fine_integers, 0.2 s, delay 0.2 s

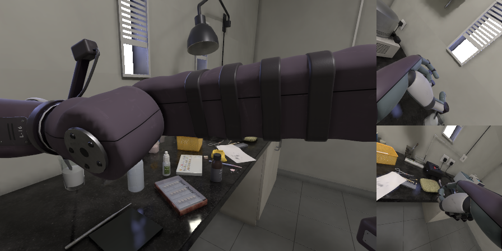R 469 194 895, 19 11 -98, 96 17 21, 0, tips 35 89 106, 29 117 140, 5 31 67, -9 30 61, -21 30 56. L 220 976 998, 95 30 -11, 29 -96 -3, 23, tips 15 -15 122, 15 -70 123, 7 -35 80, -9 -32 70, -22 -32 62. Camera -154 770 1055, 95 -19 -23, -19 -98 2
46919,19444,89536,19454,23448,3121,0,3480,8874,10570,2950,11736,13986,531,3108,6703,-852,2977,6085,-2142,3048,5629,21950,97603,99758,-21659,-2974,-19379,2260,1532,-1479,12172,1491,-6974,12298,652,-3504,7972,-876,-3212,6971,-2246,-3161,6221

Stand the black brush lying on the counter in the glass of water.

done
